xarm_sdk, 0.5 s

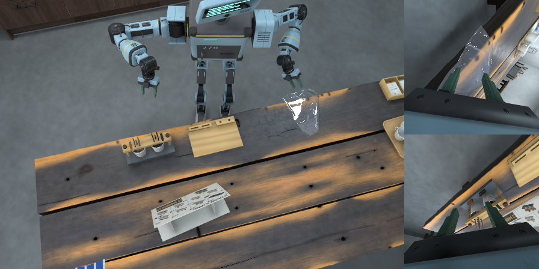R 405 -401 1068, 32 -8 -95, 26 97 0, 61. L 197 535 833, 48 54 -69, 35 60 72, 50. Base. Camera 1390 -88 2741, -40 0 -92, -1 100 0
right.set_servo_cartesian([404.9, -401.0, 1068.5, -180.0, 19.1, 165.2])
right.set_gripper_position(473)
left.set_servo_cartesian([196.9, 534.5, 832.7, 133.7, 5.9, 144.0])
left.set_gripper_position(386)
base.move(0.0, 0.0, 0.0)

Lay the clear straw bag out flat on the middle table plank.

right.set_servo_cartesian([405.2, -400.7, 1069.0, -180.0, 19.1, 165.2])
left.set_servo_cartesian([170.0, 534.7, 823.6, 123.4, -4.7, 129.3])
